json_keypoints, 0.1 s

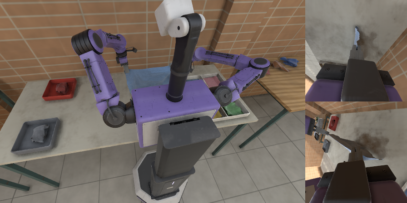R 515 -169 1056, 37 75 -56, 51 -66 -55, 2. L 525 157 1044, -4 -14 -99, 100 -4 -4, 2. Base. Camera -306 190 1667, 63 -17 -76, -23 -97 3
{"right": {"points": [471.0, -258.5, 1122.3, 509.1, -161.5, 1061.9, 520.6, -176.3, 1049.5]}, "left": {"points": [530.2, 173.8, 1163.0, 536.3, 157.1, 1043.8, 514.4, 157.9, 1044.6]}, "base": [0.0, 0.0, 0.000]}

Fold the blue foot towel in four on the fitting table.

{"right": {"points": [450.0, -259.6, 1121.0, 481.7, -163.0, 1056.4, 492.0, -176.1, 1045.1]}, "left": {"points": [504.7, 175.1, 1155.5, 508.8, 158.7, 1036.2, 487.1, 159.5, 1037.3]}, "base": [0.2, 0.0, 0.000]}
